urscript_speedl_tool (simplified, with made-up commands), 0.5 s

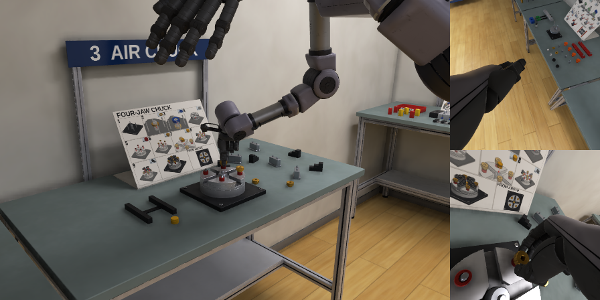R -1 459 1329, 0 100 0, 2 0 100, 18, tips 15 30 124, 22 65 126, 5 62 124, -12 43 55, -28 40 51. L -18 8 561, -6 87 50, 64 -35 69, 29, tips 55 -104 74, 30 -143 97, 5 -154 102, -20 -144 98, -44 -120 88. Base. Camera 1410, 0 30 95, 100 -1 0

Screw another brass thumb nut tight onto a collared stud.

right: speedl(in_tool([0.000, 0.000, 0.000, -0.01, 0.00, 0.44]), a=5)
right: rq_move(246)
right: set_thumb([0.000, 0.000, 0.000])
right: set_index([0.000, 0.000, 0.000])
right: set_middle([0.000, 0.000, 0.000])
right: set_ring([0.000, 0.000, 0.000])
right: set_little([0.000, 0.000, 0.000])
left: speedl(in_tool([0.000, 0.000, 0.000, 0.00, 0.00, 0.00]), a=5)
left: rq_move(178)
left: set_thumb([0.000, 0.000, 0.000])
left: set_index([0.000, 0.000, 0.000])
left: set_middle([0.000, 0.000, 0.000])
left: set_ring([0.000, 0.000, 0.000])
left: set_little([0.000, 0.000, 0.000])
set_base([0.000, 0.000, 0.000])
